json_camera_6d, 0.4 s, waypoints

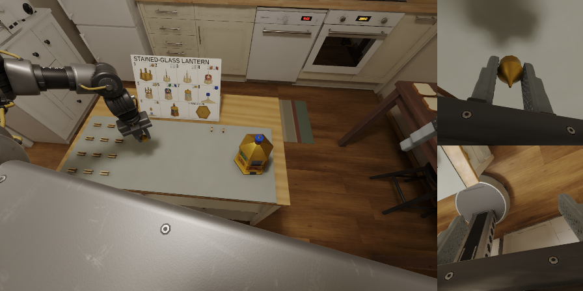R 456 11 364, 0 51 86, 97 22 -13, 110. L -316 -34 749, 0 51 86, 89 -39 23, 28. Base. Head 15 59. Camera 752, 0 -51 -86
{"right": {"position": [0.456, 0.011, 0.364], "rotation": [0.258, -0.830, 0.495, 0.966, 0.221, -0.133], "gripper": 0.110}, "left": {"position": [-0.316, -0.034, 0.749], "rotation": [-0.454, -0.768, 0.452, 0.891, -0.392, 0.229], "gripper": 0.028}, "base": [0.000, 0.000, 0.000], "head": [0.260, 1.033]}

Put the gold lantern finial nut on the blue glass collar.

{"right": {"position": [0.456, 0.011, 0.364], "rotation": [0.258, -0.830, 0.495, 0.966, 0.222, -0.133], "gripper": 0.110}, "left": {"position": [-0.214, -0.042, 0.714], "rotation": [-0.817, -0.495, 0.296, 0.577, -0.702, 0.417], "gripper": 0.000}, "base": [0.000, 0.000, 0.000], "head": [0.258, 1.033]}
